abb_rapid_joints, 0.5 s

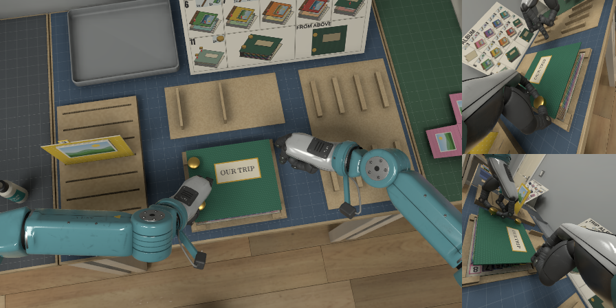R joints 103 78 -104 104 134 -33 -52, 525 -288 81, 14 32 -94, 61 72 33, 0, tips 21 44 80, 18 46 124, 6 43 74. L joints 98 7 -97 105 49 -70 74, 462 -103 46, -1 -1 -100, -83 56 0, 9, tips 18 -30 107, 18 -62 108, 6 -45 63. Torso joints 205. Base. Camera 275 -143 979, 29 -4 -95, -14 -99 0
T_ROB_R: MoveAbsJ [102.8,77.7,-103.5,104.0,133.6,-32.8,-52.0], vmax, fine, tool0;
T_ROB_R: g_MoveTo 0.0;
T_ROB_R: Set_thumb [21.2,43.8,80.3];
T_ROB_R: Set_index [17.6,45.6,123.7];
T_ROB_R: Set_middle [6.3,43.3,74.4];
T_ROB_L: MoveAbsJ [98.5,6.6,-96.8,105.1,48.8,-70.2,73.5], vmax, fine, tool0;
T_ROB_L: g_MoveTo 8.7;
T_ROB_L: Set_thumb [18.4,-29.8,106.6];
T_ROB_L: Set_index [17.8,-62.4,107.8];
T_ROB_L: Set_middle [6.3,-44.6,62.6];
Set_torso [205.4];
Set_base [0.0,0.0,0.0];

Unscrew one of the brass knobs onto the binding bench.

T_ROB_R: MoveAbsJ [103.0,77.8,-103.5,104.1,133.5,-32.9,-51.8], vmax, fine, tool0;
T_ROB_R: Set_thumb [20.8,44.1,80.8];
T_ROB_R: Set_index [17.5,46.7,124.6];
T_ROB_R: Set_middle [6.3,43.3,74.3];
T_ROB_L: MoveAbsJ [95.5,-9.5,-94.2,92.7,49.4,-103.9,114.0], vmax, fine, tool0;
T_ROB_L: g_MoveTo 0.0;
T_ROB_L: Set_thumb [18.4,-41.8,100.6];
T_ROB_L: Set_index [20.3,-49.0,100.5];
T_ROB_L: Set_middle [6.3,-44.1,62.8];
Set_torso [204.5];
